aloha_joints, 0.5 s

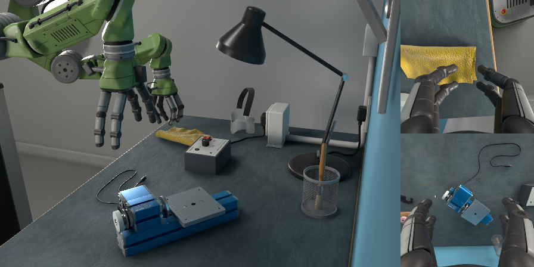R joints -2 32 66 12 125 142 37, 631 -174 242, 0 0 -100, 0 100 0, 126, tips 18 -74 147, 18 74 147, -18 74 147, -18 -74 147. L joints 25 -23 65 65 50 -128 6, 448 350 55, 10 -4 -99, -96 27 -10, 36, tips 19 26 146, 18 -26 147, -18 -26 146, -18 26 147. Torso joints 724. Camera 1092 -853 555, -37 85 -38, 92 39 -4
[0.441, -0.395, 1.128, 1.128, 0.874, -2.233, 0.097, 0.29, 0.019, 0.026, 0.146, 0.018, -0.026, 0.147, -0.018, -0.026, 0.146, -0.018, 0.026, 0.147, -0.042, 0.555, 1.150, 0.214, 2.173, 2.478, 0.645, 1.00, 0.018, -0.074, 0.147, 0.018, 0.074, 0.147, -0.018, 0.074, 0.147, -0.018, -0.074, 0.147, 0.724]

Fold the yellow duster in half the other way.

[0.445, -0.381, 1.013, 1.136, 0.784, -2.085, -0.003, 0.28, 0.019, 0.026, 0.146, 0.018, -0.027, 0.147, -0.018, -0.026, 0.146, -0.018, 0.027, 0.147, -0.043, 0.558, 1.146, 0.214, 2.174, 2.477, 0.647, 1.00, 0.018, -0.074, 0.147, 0.018, 0.074, 0.147, -0.018, 0.074, 0.147, -0.018, -0.074, 0.147, 0.724]
